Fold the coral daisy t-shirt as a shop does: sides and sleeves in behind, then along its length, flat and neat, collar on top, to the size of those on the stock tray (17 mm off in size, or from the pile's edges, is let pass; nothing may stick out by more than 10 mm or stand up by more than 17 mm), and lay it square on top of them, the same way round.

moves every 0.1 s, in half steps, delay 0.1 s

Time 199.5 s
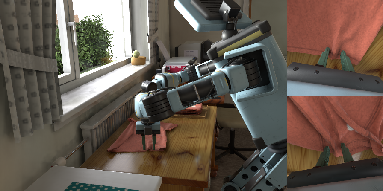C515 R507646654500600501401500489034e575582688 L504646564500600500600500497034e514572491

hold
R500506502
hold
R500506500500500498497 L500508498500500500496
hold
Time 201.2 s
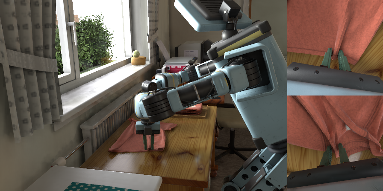C515 R507646654499600500401499488020e576582688 L504646564500600500600500497020e514572491

R500508500
L500508498
R500506500500498500496 L500508498500500498496
hold
L500506500
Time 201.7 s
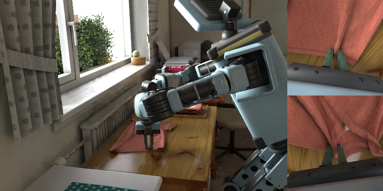C515 R507646654500600501401500488014e575582688 L504646564500600500600500497014e514572491

hold
R502508502498500500496 L500508500500500500496
hold
R502506500
hold
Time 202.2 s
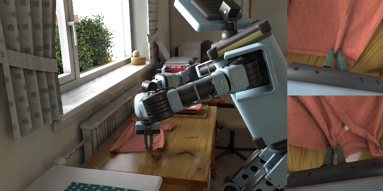C515 R507646654499600500401499488010e576582689 L504646564500600501600500497011e514572491

R500508500500502498497 L502506498500502500497
R500508500500500498506
R500506500500500498503
L500508500
R502506502500500500497 L500508498498500500497
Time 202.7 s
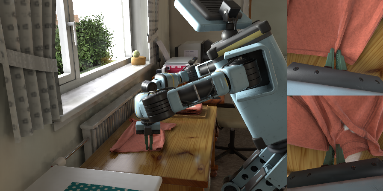C515 R507646654500600500401500489008e575582688 L504646564500600501600500497007e514572491

hold
L500508498500500498503
R500508500500500500503
R500508500500500500495
hold
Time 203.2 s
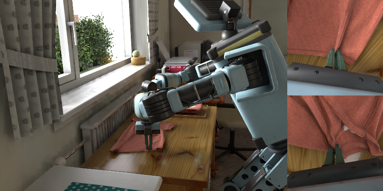C515 R507646655499600500401499488005e576582688 L504646564500600501600500497005e514572491

R502506500
hold
L502506498
R500508500500500498500
hold
R500506500 L500508498
hold
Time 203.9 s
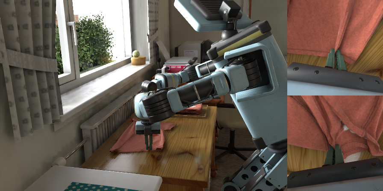C515 R507646654500600500401500488004e576582688 L504646564500600501600500497005e514572491

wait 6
R500508500
hold
hold
R500506500
hold
hold
L500506498
hold
hold
L500508498
hold
hold
R500508500
hold
hold
R500506500
hold
hold
hold
hold
L500506498
hold
L500508498
hold
hold
R500508500
hold
hold
R500506500
hold
hold
hold
hold
L500506498
hold
L500508498
hold
hold
hold
R502502502 L500502498498500500500
R502498502 L500498496
R502494502 L500494496
R502488500500502498500 L501486494
R511466495498508496500 L499466488500502496500
R519444490495514491500 L500444482503504492500
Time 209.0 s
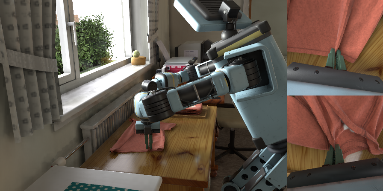C515 R508645655500600500401500489004e576581689 L504645564500600500600500497005e514571490

R524432489495516489500 L501432478505506491500
R526432487495518489500 L501432478505508491500
R526434487495518489500 L499432478505508491500
R526432487493516489500 L501432478505506491500e506468468
R536434484493514489500 L513434477503506488500e505466472
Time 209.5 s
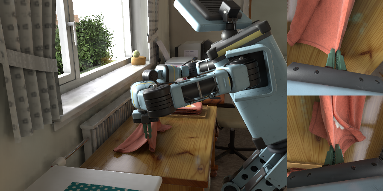C515 R514628651508600495400508504004e576576692 L504628558508600504599492491005e515564482

R547436481495512491500 L525436479503506488500e507470475
R551434480495510491500e510470519 L531436479501506490500e507472477
R553434478495508489500e510456521 L531434479501506490500
R553436478495508489500e508452519 L531436479501506490500
R553434478495510489500e512450520 L529434479501506490500
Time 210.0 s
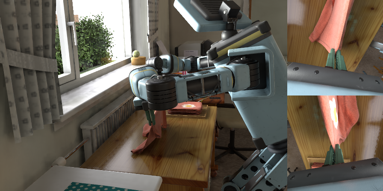C515 R525610646515598488402516514004e579568696 L510610552518598506598484485005e517556474

R553436478495510489500e510458515 L531436479501506490500
R551434478495510489500e509468511 L531434479501506488500
R553436478495508489500e512458514 L531436477499508488500
R553436478495508489500e511454511 L531436477501508490500
R551434478495510489500e513462512 L531436479501506490500
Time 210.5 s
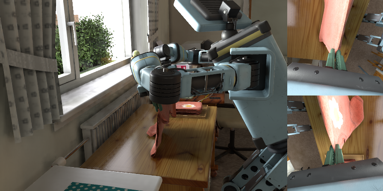C515 R539592640521596483405525521004e582557701 L518592547527596506594475479005e520549469

R551436478495510489500 L531436479501506490500
R551444482493506489500 L536444482499504488500
R548452486493502489500 L544452485499500488500
R546456489493502489500 L546456487499498488500
R546456487493502489500 L548456488499498488500
